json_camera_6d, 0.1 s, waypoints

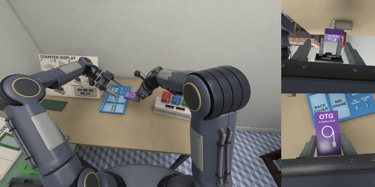R -30 16 693, -54 43 72, 30 -70 65, 52. L -127 -18 674, 76 57 31, 27 -71 65, 76. Base. Head 2 47. Camera 1467, 0 -68 -73
{"right": {"position": [-0.030, 0.016, 0.693], "rotation": [-0.786, -0.565, -0.251, 0.297, -0.701, 0.648], "gripper": 0.052}, "left": {"position": [-0.127, -0.018, 0.674], "rotation": [-0.592, 0.414, 0.691, 0.271, -0.706, 0.655], "gripper": 0.076}, "base": [0.000, 0.000, 0.000], "head": [0.030, 0.822]}

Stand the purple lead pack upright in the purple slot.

{"right": {"position": [-0.031, 0.025, 0.681], "rotation": [-0.795, -0.544, -0.268, 0.263, -0.707, 0.656], "gripper": 0.046}, "left": {"position": [-0.127, -0.018, 0.674], "rotation": [-0.594, 0.410, 0.692, 0.270, -0.709, 0.652], "gripper": 0.076}, "base": [0.000, 0.000, 0.000], "head": [0.041, 0.821]}
